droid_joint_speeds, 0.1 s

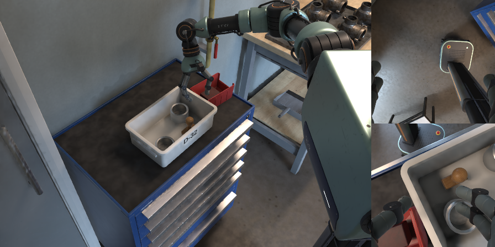R joints -13 74 79 -81 89 143, 335 -536 139, -16 41 -90, 92 38 1, 56, tips 0 -36 145, 12 37 146, -12 37 146. L joints 13 122 139 -59 76 -49, 314 326 410, 0 0 -100, 0 -100 0, 126, tips 0 75 145, 12 -74 147, -12 -74 147. Torso joints 944. Camera 412 385 1009, -2 -67 -75, -100 3 1

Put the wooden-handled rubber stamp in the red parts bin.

[0.44, -0.48, 0.41, -0.58, 0.35, 0.92, 0.59, 0.000, 0.012, 0.007, 0.000, 0.000, 0.000, 0.000, 0.000, 0.000, 0.00, -0.02, 0.00, -0.01, 0.01, 0.01, 0.00, 0.000, 0.000, 0.000, 0.000, 0.000, 0.000, 0.000, 0.000, 0.000, 0.001]
